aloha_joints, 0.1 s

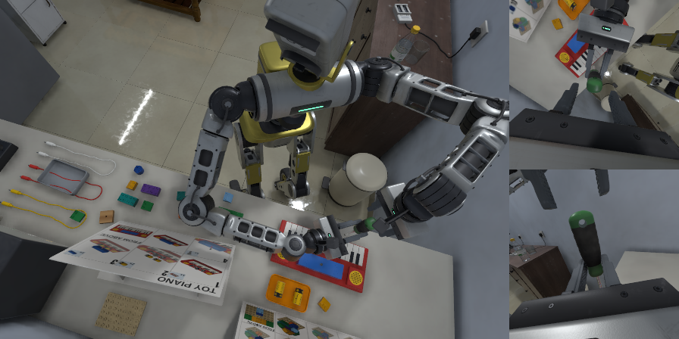R joints 52 31 -68 94 139 -34 99, 438 76 213, 0 100 -6, 100 0 0, 27. L joints 113 26 -93 91 -69 97 -24, 437 80 317, 0 0 -100, -100 0 0, 56. Torso joints 405. Base. Camera 478 -294 937, -37 16 -92, 27 96 6
[1.968, 0.451, -1.616, 1.595, -1.209, 1.685, -0.414, 0.51, 0.916, 0.548, -1.189, 1.649, 2.433, -0.601, 1.730, 0.24, 0.405, 0.000, 0.000, 0.000]

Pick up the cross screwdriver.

[1.968, 0.451, -1.617, 1.595, -1.210, 1.685, -0.413, 0.51, 0.912, 0.545, -1.185, 1.649, 2.424, -0.602, 1.735, 0.00, 0.404, 0.000, 0.000, 0.000]
